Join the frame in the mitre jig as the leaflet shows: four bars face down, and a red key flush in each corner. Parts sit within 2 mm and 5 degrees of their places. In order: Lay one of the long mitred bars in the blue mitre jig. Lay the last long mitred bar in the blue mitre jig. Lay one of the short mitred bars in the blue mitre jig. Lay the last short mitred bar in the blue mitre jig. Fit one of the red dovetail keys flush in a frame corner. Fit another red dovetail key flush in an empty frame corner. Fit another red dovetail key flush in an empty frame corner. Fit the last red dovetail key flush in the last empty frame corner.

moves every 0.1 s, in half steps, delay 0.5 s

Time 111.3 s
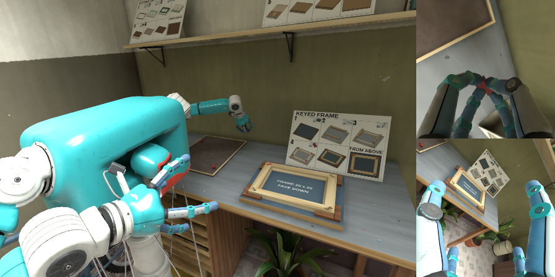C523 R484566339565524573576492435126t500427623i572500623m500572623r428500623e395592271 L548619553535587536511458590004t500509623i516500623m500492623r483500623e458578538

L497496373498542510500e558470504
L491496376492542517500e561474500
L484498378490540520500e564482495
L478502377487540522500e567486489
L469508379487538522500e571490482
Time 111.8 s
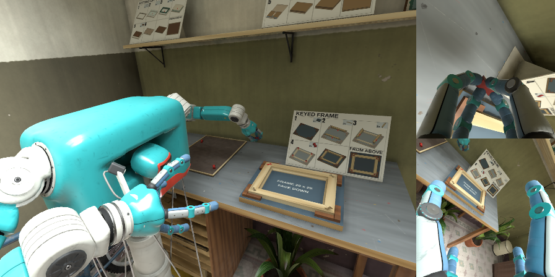C523 R484566339565524572576492435126t500427623i572500623m500572623r428500623e395592271 L556618519552579533538444573004t500509623i516500623m500492623r483500623e467579538

L465516381490536520500e574496478
L460526386492532517500
L455536389495530515500
L457540401500524512500
L462540417502518509500
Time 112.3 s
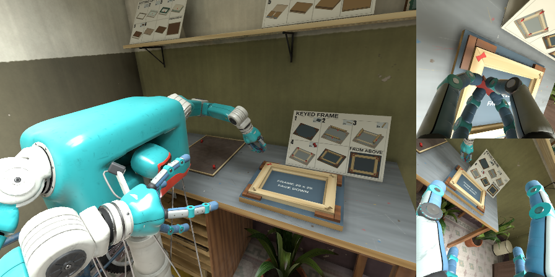C523 R484566339565524572576492435126t500427623i572500623m500572623r428500623e395592271 L553619485548587509570456556004t500509623i516500623m500492623r483500623e484574537

L468536436501514506500
L474530456500510502500
L484518476
L494506491500502500500
hold
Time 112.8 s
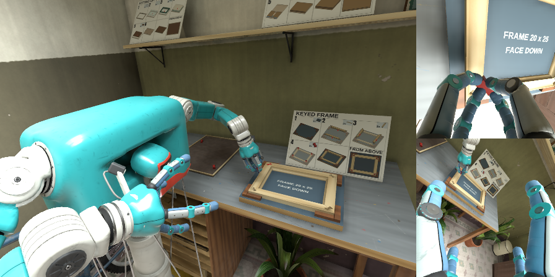C523 R484566339565524572576492435126t500427623i572500623m500572623r428500623e395592271 L542628454534594492589470534004t500509623i515500623m500492623r483500623e503580528

hold
L498500502
L496510501500502502500
L496520501500506502500
L498520502
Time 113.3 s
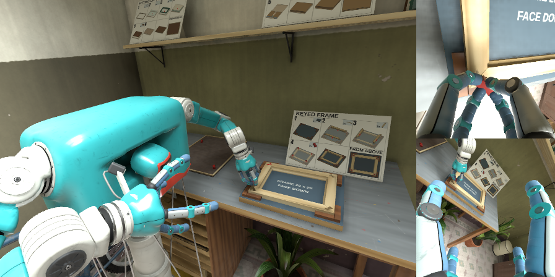C523 R484566339565524572576492435126t500427623i572500623m500572623r428500623e395592271 L537635444531594491592472527004t500509623i516500623m500492623r483500623e508590519

L498514502
L498508502
L498506500
L498502502
L499498506502500500500
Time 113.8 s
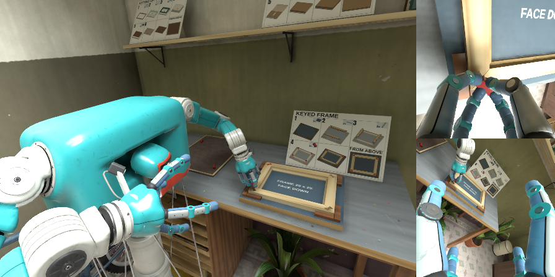C523 R484566339565524573576492435126t500427623i572500623m500572623r428500623e395592271 L536637444530595490593473525004t500509623i516500623m500492623r483500623e507591520

L499498504510498502500
L500498502515496505500
L498500500521492506500
L498500498523492507500e539518457
L496498497515496505500m501515491
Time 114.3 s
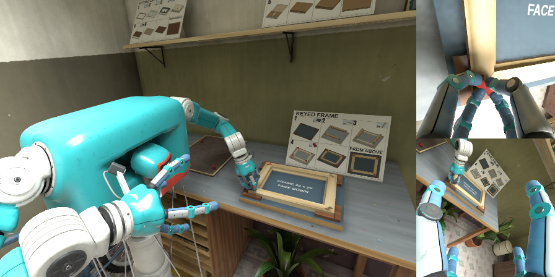C523 R484566339565524573576492435126t500427623i572500623m500572623r428500623e395592271 L536641444530595489593473525003t500509623i515500623m500492623r483500623e505592520

L494498499505498505500e518492491
L496498499497500514500e517474506
L500500500493500525500
L502500502492500529500
L504500503492500527500
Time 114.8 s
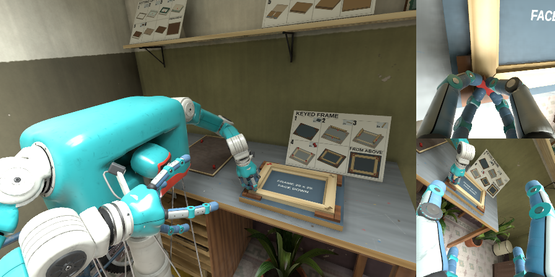C523 R484566339565524572576492435126t500427623i572500623m500572623r428500623e395592271 L536641444526596504593473525003t500509623i515500623m500492623r483500623e512595513

L504500503494500521500
L504500503494500517500
hold
hold
hold
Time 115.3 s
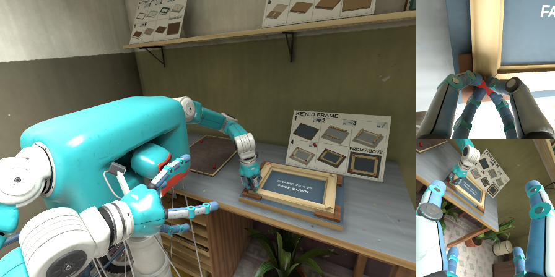C523 R484566339565524573576492435126t500427623i572500623m500572623r428500623e395592271 L536641444512599503596488526003t500509623i515500623m500492623r483500622e516591513

L500496502t500495497i492500496m501508496r508500496
Lt500501500i499500500m500501500r501500500
L500494502t500502500i501500500m500499500r499500500
Lt500502500i503500500m500497500r497500500
Lt500503499i503500499m500496499r497500499
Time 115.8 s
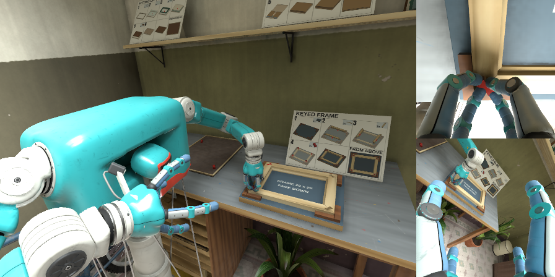C523 R484566339565524573576492435126t500427623i572500623m500572623r428500623e395592271 L536641444499600499597501526003t500509623i515500623m500492623r483500623e516590513

L500496500t500510500i508500500m500488500r492500500
Li506500500m500489500
Li502500501r496500501
Li499500500r501500500
Lr504500500
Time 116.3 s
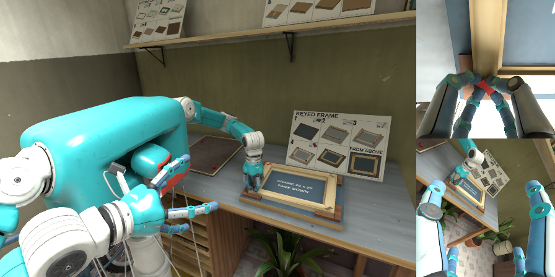C523 R484566339565524573576492435126t500427623i572500623m500572623r428500623e395592271 L536641444499600499597501526008t500511623i517500623m500490623r481500623e516590513

Lt500496500i496500500m500504500
L498496500i495500500r505500500
Lt500495500i495500500r505500500
Lt500495500i495500500m500505500
Lt500496500i495500500m500504500r505500500
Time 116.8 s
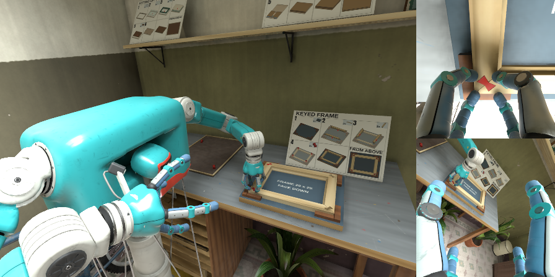C523 R484566339565524573576492435126t500427623i572500623m500572623r428500623e395592271 L537641444499600499597501526029t500521623i523500623m500479623r475500623e516590513

Lt500496500i495500500m500505500r505500500
Lt500495500i495500500m500505500r505500500
Li494500500m500505500r505500500
Lt500495500i494500500m500505500r505500500
Lt500495500i494500500m500505500r505500500
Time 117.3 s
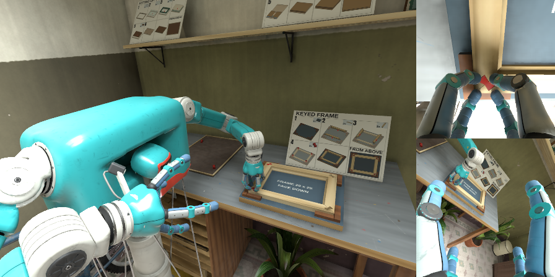C523 R484566339565524573576492435126t500427623i572500623m500572623r428500623e395592271 L536641444500600499597501526020t500516623i517500623m500483623r481500623e516590513

Lt500495500i494500500m500505500r505500500
Lt500495500i494500499m500506500r506500500
Lr506500500
Lt500497499i496500498m500504499r506500499
Lt500493496i489500495m500509495r509500495
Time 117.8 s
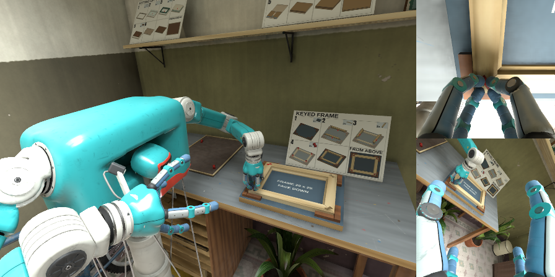C523 R484566339565524573576492435126t500427623i572500623m500572623r428500623e395592271 L536641444500600499597501526006t500509623i510500624m500489623r488500623e516590513

L500500502t500489494i484500492m500514492r514500492
L500502502t500485491i478500486m500520487r519500487
L500502500
L500504500
hold
